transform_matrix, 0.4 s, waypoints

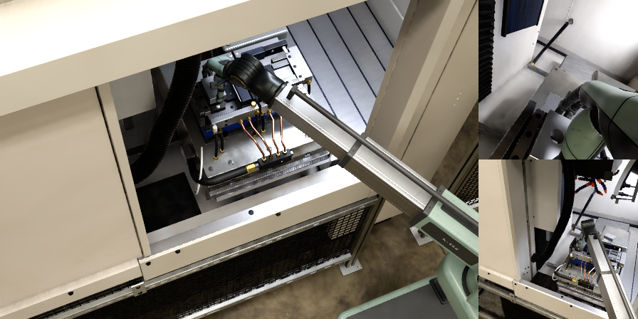R 527 -788 48, 17 0 -98, 0 -100 0, 70, tips 15 5 124, 23 90 125, 6 90 125, -10 43 56. Camera 921 279 1757, -19 -43 -88, -93 38 2
matrix: 0.985 -0.002 0.174 0.527 -0.002 -1.000 0.001 -0.788 0.174 -0.001 -0.985 0.048; gripper: 0.070; thumb: 0.015 0.005 0.124; index: 0.023 0.090 0.125; middle: 0.006 0.090 0.125; ring: -0.010 0.043 0.056

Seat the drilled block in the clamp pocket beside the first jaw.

matrix: 0.985 -0.002 0.175 0.527 -0.002 -1.000 0.000 -0.788 0.175 -0.001 -0.985 0.030; gripper: 0.055; thumb: 0.016 0.024 0.123; index: 0.023 0.081 0.125; middle: 0.006 0.079 0.124
